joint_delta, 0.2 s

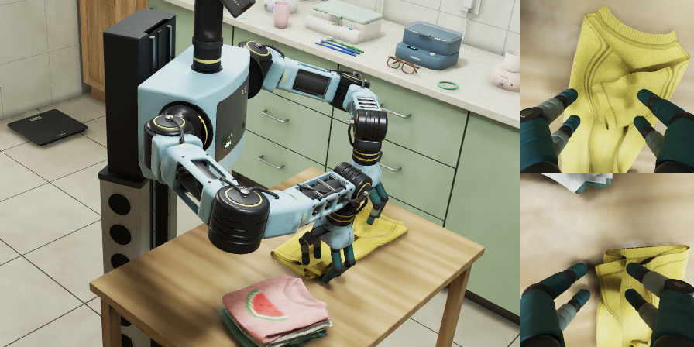R joints 89 46 -98 115 95 -82 -84, 382 -128 827, -16 7 -99, -87 47 17, 44, tips 18 -31 131, 19 30 131, -19 30 131, -19 -30 131. L joints 69 34 -73 113 -104 101 62, 408 86 850, 0 0 -100, 98 -22 0, 68, tips 19 43 131, 19 -42 131, -19 -42 131, -19 42 131. Torso joints 607. Base. Camera 612 -1409 1766, -25 84 -49, 94 32 7

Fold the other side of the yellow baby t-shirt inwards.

R496499502499510499499501t500500500i500500500m500500500r500500500 L506503501493505502466503t500501500i500499500m500499500r500502500 B500500500
